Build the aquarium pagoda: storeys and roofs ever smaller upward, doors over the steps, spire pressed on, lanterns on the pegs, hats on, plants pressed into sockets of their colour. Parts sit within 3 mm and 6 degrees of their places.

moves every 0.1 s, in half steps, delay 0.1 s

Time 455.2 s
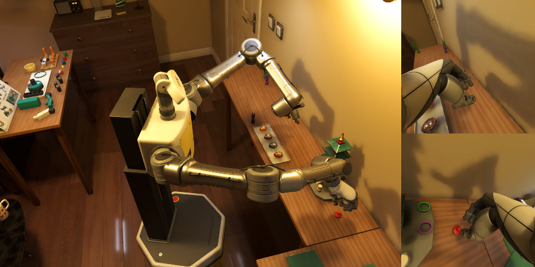C542 R626782438499600500585501448023t515531634i525571636m507570636r489543571e534700409 L607767562550587499497500400022t515469634i526430635m507431635r489456571e550689606

R499544497499502497500
R498538499
R497528501
R497514501
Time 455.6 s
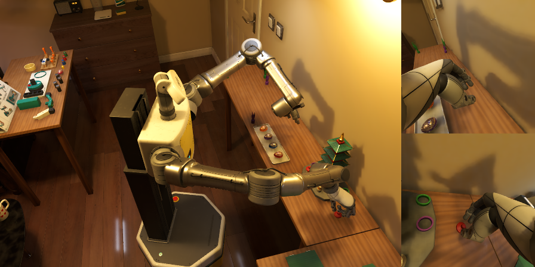C542 R626792437500600500585500447023t515531634i525571636m507570636r489543571e535705410 L607767562550587499497500400022t515469634i526430635m507431635r489456571e550689606

hold
R496498498
hold
hold
Lt499504501i499494502m499503498
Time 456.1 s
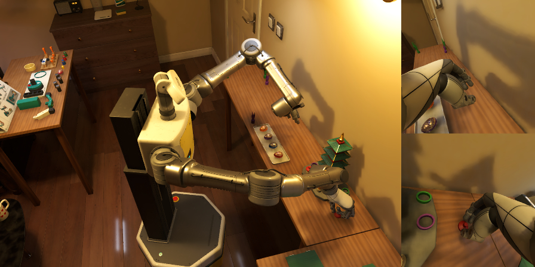C542 R626794437500600500585500447023t515531634i525571636m507570636r489543571e536706410 L607767562550587499497500400022t515469634i526430635m507431635r489456571e550689606

Lt497516502i497480503m498516485
Lt495530501i494467501m499524464
Lt495534498i495467497m501518458
Lt496525497i493479496m501504469
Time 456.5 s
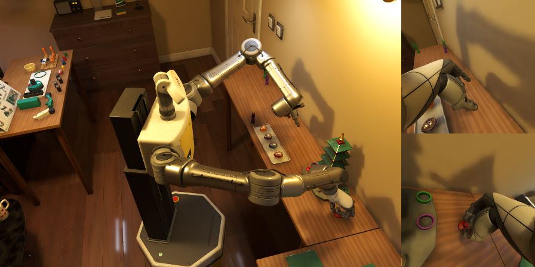C542 R626794437500600500585500447023t515531634i525571636m507570636r489543571e536706410 L607767562550587499497500400048t511492637i521402638m506453606r489456571e550689606

Li496491497m501500485
Lm500500494
Lm500499495
Rt500502500i500497500m500498500 L496498505t501496501i500501500
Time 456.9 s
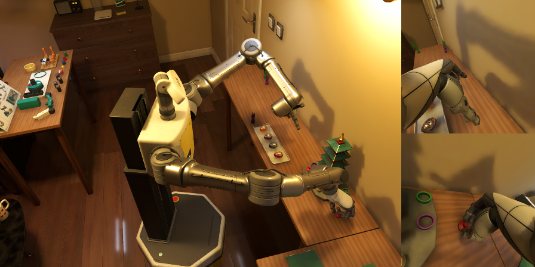C542 R626794437500600500585500447023t515531634i525571636m507570636r489543571e536706410 L607767562550587499497500400071t509510633i517391635m506454583r489456571e550689606

Rt501505500i500494500m500494500 L487500525t501492501i499504500m500499498
Ri500493499 L477504551t502490501i500506500
Rt501504500i500493499m500494499 L466508572t502489500i500506499e463498558
Rt501504500i500494500m500494500 L459510587t502490500i500502498e452498569
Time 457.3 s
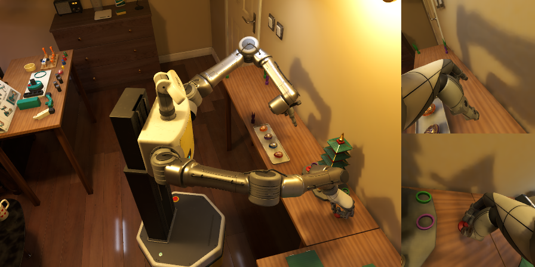C542 R626794437500600500585500447012t516536634i526564635m507565636r489543571e536706410 L604768569550587499497500400058t510500634i516400638m506453580r489456571e547689611

Rm500495500 L456510595t502490500i500501498e443502574
Rt501504500i500495500m500495500 L456512596t502490500i500503499e436504575
Rt500501500i500499500e503502508 L456510596t502489500i500507500e431508573
Rt500505499i499497499m500498499r500500499 L456510596500498500500t502490500i500510500e425510571
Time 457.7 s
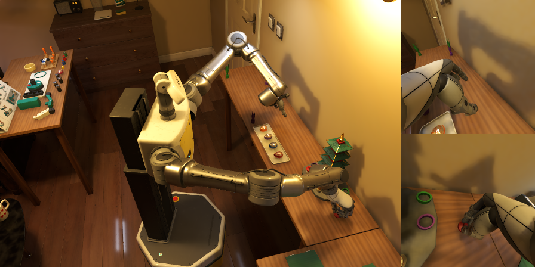C542 R626794437500600500585500447006t516537635i526559636m507559636r489543571e536706410 L595771590550587498497500400043t512487634i517404636m506453580r489456571e534689628

Rt501510497i499496498m499497498r500500497 L456510596t502492500i500510500e420510567
R498496499t501513495i499495497m499496497 L456510596t500499500i500511500e416512561
R497480501t501512496i499495498r500500497 L456510596t500501500i500505500
R492460508500502500500t501509497i498493498m500496499r500500497 L456510596t500501500i500505500
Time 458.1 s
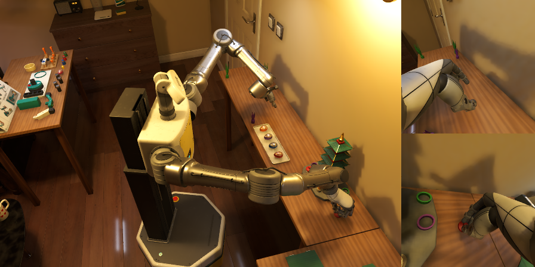C542 R626793438500600500585500447002t517540634i526560635m506558634r489543568e536705411 L586774611550587498497500400029t514480634i517417636m506453580r489456571e515691643

R482450532500508500500t500506498i498493498m500497499r500500497 L456510596t500498500
R474450558500516500500t500506499r500500497 L457510599t501497500
R465452579500522500500t500508498m500498499r500501497 L464510602t500496499i500505499m500500499r500500499
R461456588500524500500t500510497r500501497 L473508601t500499500i500501500m501500500r500501500
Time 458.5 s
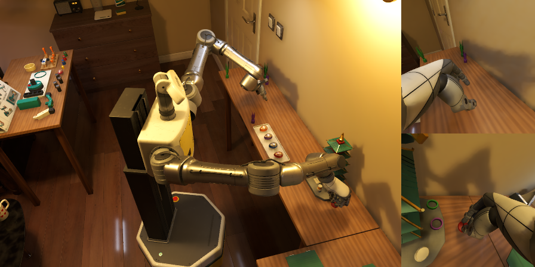C542 R623783446501600500580499441003t517539634i526559636m506557635r489543565e536699414 L577777633550587498497500400025t514478634i517420636m506453580r489456571e492695653

R462460586499524502500t500511496i498493497m500497499 L481506603t500499500i500502500m500500501r500501500
R465466579499522502500t500511496r500501498 L489502604i500499500m500500501r500500501e442514510
R474486558499516502500t500511497 L496502604e456510506
R482508538500510500500t500510497i499492498r500501499 L502502605e475506503
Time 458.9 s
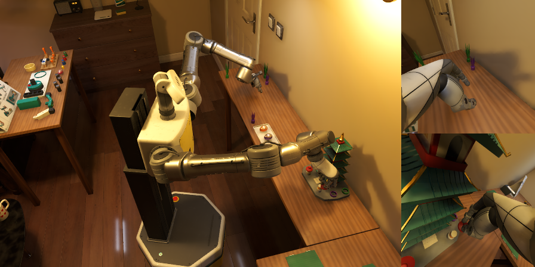C542 R615776464501600500569499428002t517540634i525559635m506557635r489545561e538692426 L574779656550587498497500400023t514477634i517422635m507453580r489457571e476697657

R491512516502506501500t500510497r500502499 L505502604
R497504503t500510496i498492497 L506500604501500498500t500501500i499500500
Rt500510497 L506500606
Rt500511497 L506500606
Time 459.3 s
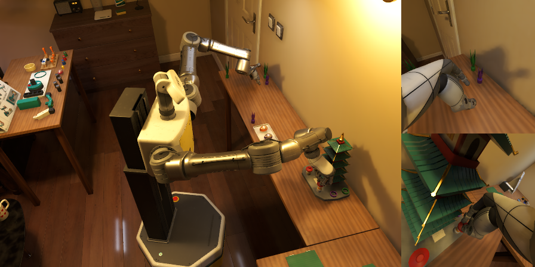C542 R614778467500600500567500426002t517540634i526559636m506557635r489547560e539692430 L575780679550587498497499400024t514477634i516422635m507453580r489457572e471698657

Rt499507498i499494498m500499500 L506500604
Rt499507498 L507502603
Rt499507498 L509502599
Rt499507498i498494498m500498499 L509502588
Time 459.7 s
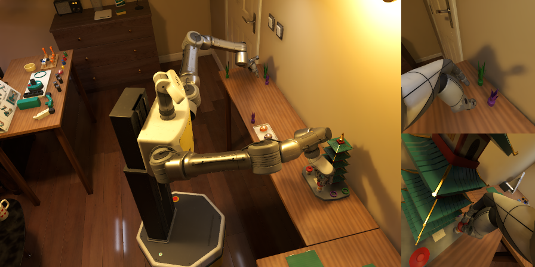C542 R614777468500600500567500426002t517540634i526559636m507558635r489547560e539692430 L576781702550587498497499400024t514478634i516422635m507453580r489457572e475697657

Rt499507498 L518508562
Rt499508498 L525516534
Rt499508497 L519512512
Rt499508497
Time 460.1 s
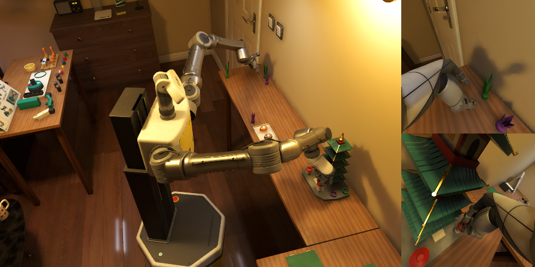C542 R614778468500600500567500426002t517540634i526559636m507558635r489547560e539692430 L580784714550587498497499400024t514478634i516422635m507453580r489457572e484698656

Rt499507497 L500498496
Rt499507498
Rt499507498
Rt499508498 L499498497
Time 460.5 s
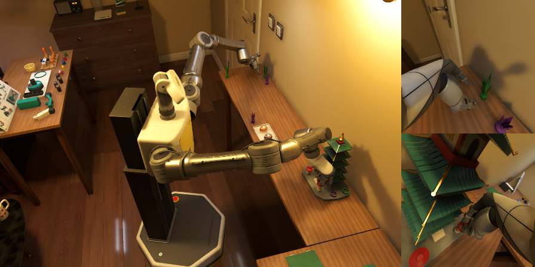C542 R614777468500600500567500426003t517540634i526559636m507558635r489547560e539692430 L580784714550587498497500400024t514478634i516422635m507453580r489457572e486698656

Rt499508498
Rt499508498
Rt499508498 L497496497
Rt499508497m500499499 L498496495
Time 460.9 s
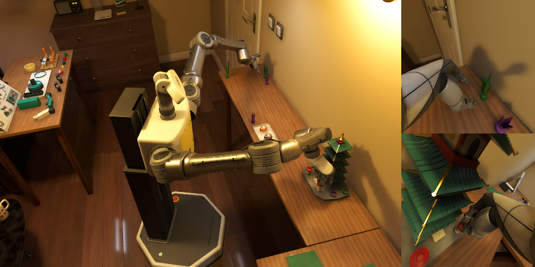C542 R614778468500600500567500426002t517540634i526559636m507558635r489547560e539692430 L581784714550587498497500400024t514478634i516422635m507453580r489457572e486698656

Rt499508497
Rt499507497 L497496497
Rt498507498
Rt498507498
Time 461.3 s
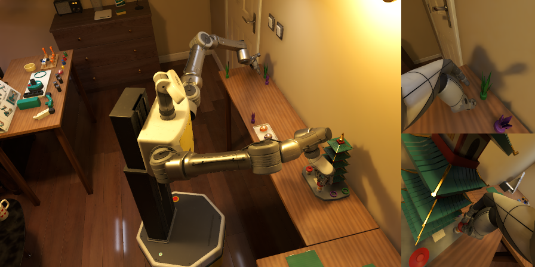C542 R614778468500600500567500426002t517540634i526559636m507558635r489547560e539692430 L581784714550587498497500400024t514478634i516422635m507453580r489457572e486698656

R496502498498500499500t498507498 L505502498
R498510499494500498500t498508498 L519514495
R500514500t498508498i498493498 L533526494
R500514500t498508498 L539530495
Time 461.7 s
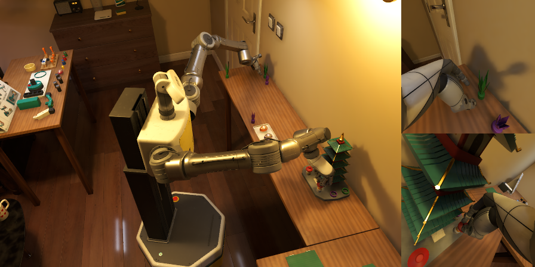C542 R614778467501600498567498426003t517540634i526559636m507558635r489547560e539693431 L583786714550587498497500400024t514478634i516422635m507453580r489457572e489699655

R496512498499500497500t498507498 L535528495e551526491
R494508498t498508497i498493497 L526522496e539528495
R496504498t498508497 L513516499e528520494
Rt498508497m500499500 L505504498
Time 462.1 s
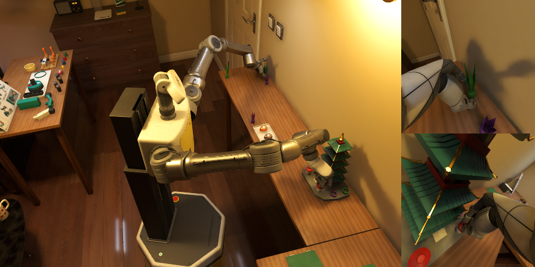C542 R614782468502600497567496426003t517539634i526559636m507558635r489547560e540694432 L591793713550587498497499400024t514478634i516422635m507453580r489457572e499703654

Rt498508497
Rt498510497
Rt498511497i499493497m500499500
Rt499505499i499496499 Lt500497500i500503500
